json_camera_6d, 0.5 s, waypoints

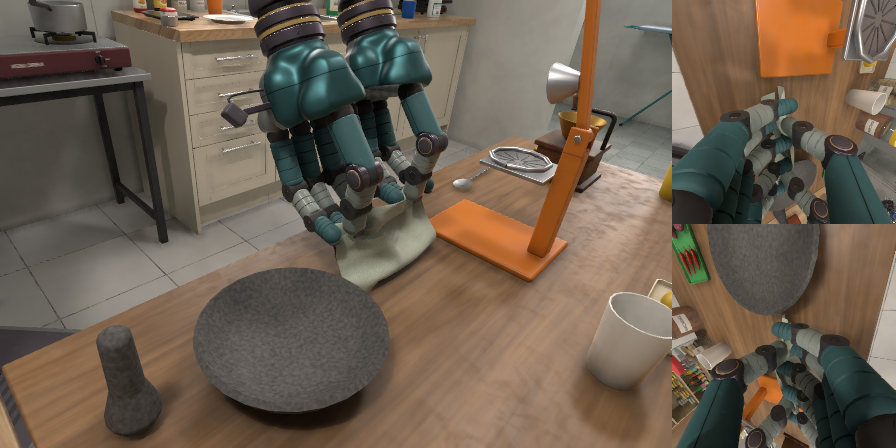R 17 -7 592, 30 93 22, -57 -2 82, 0, tips 0 -8 229, 37 -7 228, 0 17 238, -37 -4 230. L 113 -59 678, 27 95 19, 66 -4 -75, 0, tips 0 9 229, 37 10 228, 0 -16 237, -37 4 229. Camera 399, 7 -85 -52
{"right": {"position": [0.017, -0.007, 0.592], "rotation": [-0.768, 0.368, -0.524, -0.568, -0.015, 0.823], "gripper": 0.000, "thumb": [0.000, -0.008, 0.229], "index": [0.037, -0.007, 0.228], "middle": [0.000, 0.017, 0.238], "ring": [-0.037, -0.004, 0.230]}, "left": {"position": [0.113, -0.059, 0.678], "rotation": [0.703, -0.322, 0.634, 0.659, -0.039, -0.751], "gripper": 0.000, "thumb": [0.000, 0.009, 0.229], "index": [0.037, 0.010, 0.228], "middle": [0.000, -0.016, 0.237], "ring": [-0.037, 0.004, 0.229]}}

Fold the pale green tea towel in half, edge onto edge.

{"right": {"position": [-0.014, 0.006, 0.633], "rotation": [-0.769, 0.367, -0.523, -0.568, -0.017, 0.823], "gripper": 0.000, "thumb": [0.000, 0.011, 0.218], "index": [0.037, -0.007, 0.228], "middle": [0.000, -0.010, 0.228], "ring": [-0.037, -0.008, 0.228]}, "left": {"position": [0.079, -0.045, 0.724], "rotation": [0.703, -0.321, 0.635, 0.661, -0.035, -0.750], "gripper": 0.000, "thumb": [0.000, -0.011, 0.218], "index": [0.037, 0.010, 0.228], "middle": [0.000, 0.007, 0.227], "ring": [-0.037, 0.005, 0.228]}}
